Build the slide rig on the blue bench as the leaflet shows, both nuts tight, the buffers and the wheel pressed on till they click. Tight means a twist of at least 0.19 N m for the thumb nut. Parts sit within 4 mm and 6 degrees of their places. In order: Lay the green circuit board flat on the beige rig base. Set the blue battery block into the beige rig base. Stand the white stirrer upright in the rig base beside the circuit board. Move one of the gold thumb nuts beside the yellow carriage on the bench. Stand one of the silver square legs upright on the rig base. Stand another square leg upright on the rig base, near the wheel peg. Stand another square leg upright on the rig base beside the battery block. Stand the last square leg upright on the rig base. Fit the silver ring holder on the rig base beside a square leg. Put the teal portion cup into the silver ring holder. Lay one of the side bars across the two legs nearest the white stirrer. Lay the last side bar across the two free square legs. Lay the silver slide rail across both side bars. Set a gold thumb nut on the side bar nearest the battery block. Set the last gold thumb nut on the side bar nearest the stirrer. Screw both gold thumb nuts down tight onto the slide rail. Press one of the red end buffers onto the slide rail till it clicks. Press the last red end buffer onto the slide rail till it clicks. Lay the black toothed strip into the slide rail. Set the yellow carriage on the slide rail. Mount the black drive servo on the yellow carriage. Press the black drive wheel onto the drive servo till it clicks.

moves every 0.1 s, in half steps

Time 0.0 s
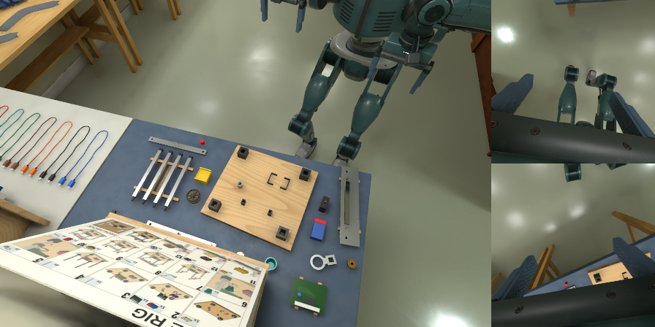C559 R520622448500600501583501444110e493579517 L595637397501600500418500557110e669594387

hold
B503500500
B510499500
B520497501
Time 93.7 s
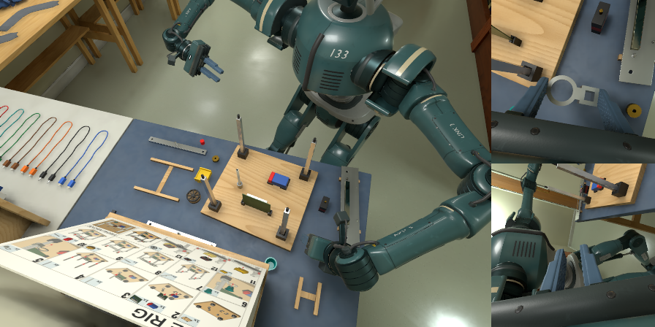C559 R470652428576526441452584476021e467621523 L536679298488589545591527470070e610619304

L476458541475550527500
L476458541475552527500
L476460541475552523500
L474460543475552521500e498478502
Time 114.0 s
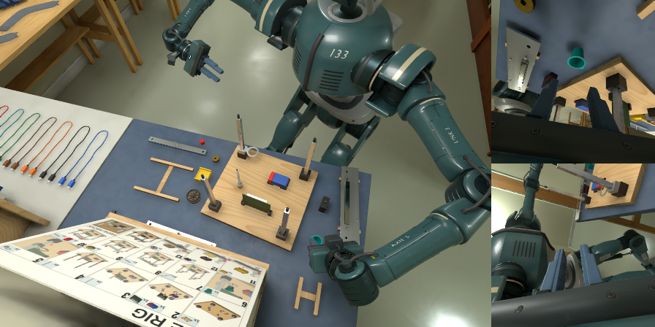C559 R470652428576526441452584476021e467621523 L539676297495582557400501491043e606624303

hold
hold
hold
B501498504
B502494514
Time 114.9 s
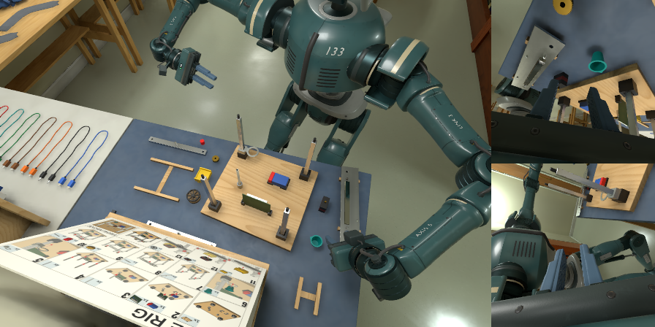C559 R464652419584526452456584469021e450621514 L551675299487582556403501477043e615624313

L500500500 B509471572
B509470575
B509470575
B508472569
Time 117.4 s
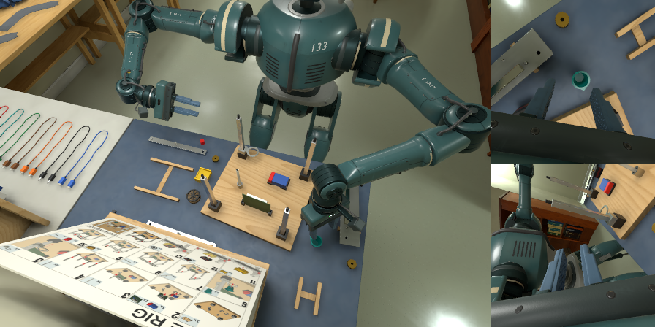C559 R455652392595526485470584455021e406621473 L540681303511597477411500455052e607614337

L475522489484502491500
L492518492
hold
hold
L500500502
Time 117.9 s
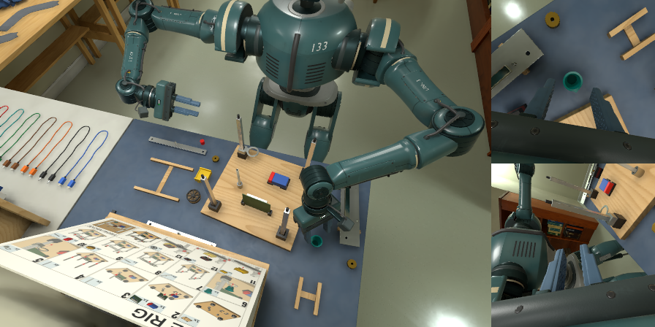C559 R455652392595526485470584455021e406621473 L538683302514595473411500455052e602615335

L500502500
L500512498
L502522494
L504530492
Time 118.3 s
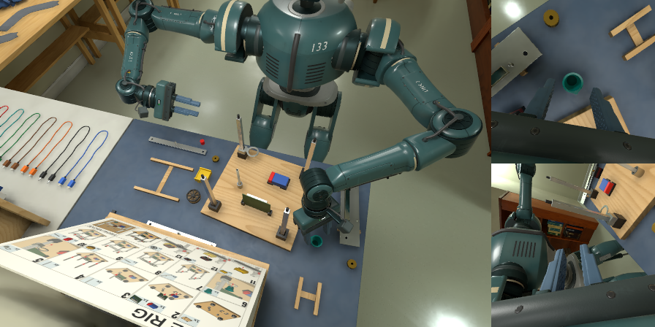C559 R455652392595526485470584455021e406621473 L538686301513595473411500455052e602616335

L505532490
L504530492
L502520494498500500500
L502510496
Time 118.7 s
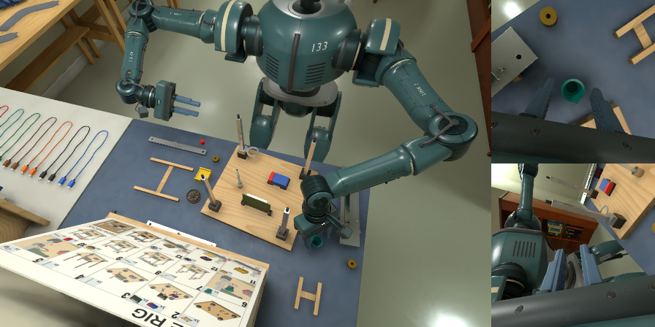C559 R455652392595526485470584455021e406621473 L539692299514595473411500455052e601619335

hold
hold
L500500500500500500497
hold
hold
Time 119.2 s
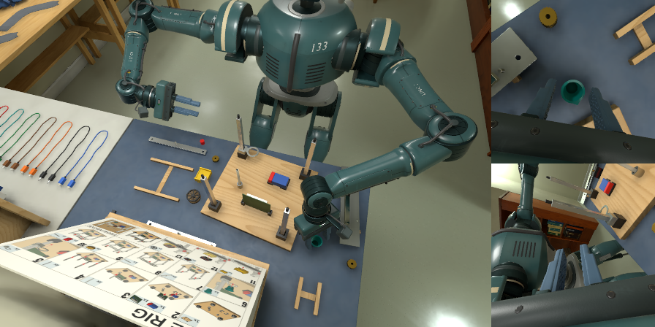C559 R455652392595526485470584455021e406621473 L539692299514595473411500455049e601619335

L500500500500500500497
hold
L500500500500500500497
hold
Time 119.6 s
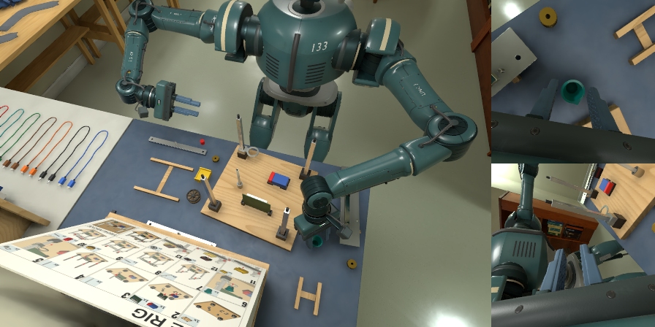C559 R455652392595526485470584455021e406621473 L539692299514595473411500455043e601619335

L500500500500500500497
hold
L500500500500500500497
hold
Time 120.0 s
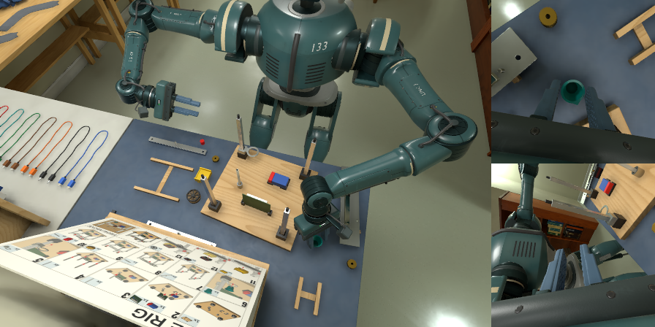C559 R455652392595526485470584455021e406621473 L539692299514595473411500455037e601619335

L500500500500500500497
hold
L500500500500500500497
hold
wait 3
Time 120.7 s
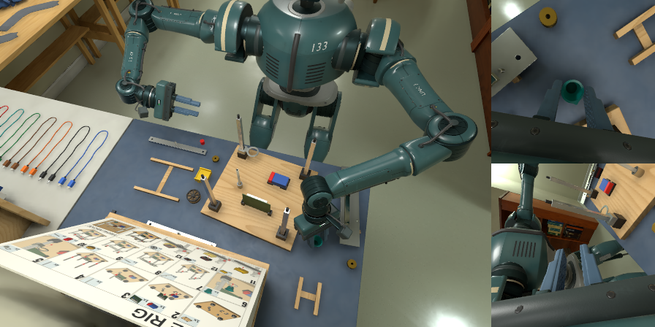C559 R455652392595526485470584455021e406621473 L539692299514595473411500455033e601619335

L498478504502502500500
L493458510502506500500
L478454535504520500500
L463464562506538500500
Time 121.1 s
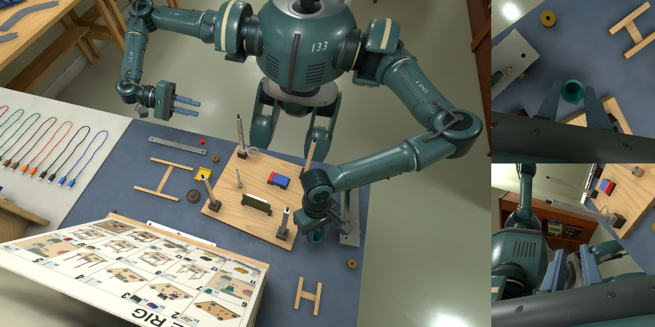C559 R455652392595526485470584455021e406621473 L537685302512596473408500461033e602616335

L452474580508548498500
L447478587508552498500
L447482587508554500500
L447482589508556502500
